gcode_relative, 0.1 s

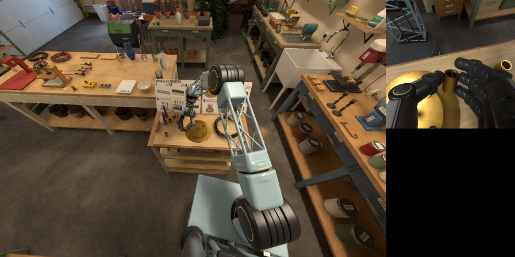R 559 419 109, -66 5 -75, 10 100 -2, 23, tips 0 -23 176, 30 15 176, 0 23 179, -30 19 177. Camera 9 220 965, 55 13 -83, 23 -97 0

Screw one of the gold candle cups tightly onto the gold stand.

G91 G1 X-2.7 Y9.1 Z-0.5 A0.8 B2.2 C-4.6 S8.3
M100 (thumb) 0.0 -1.6 -0.5
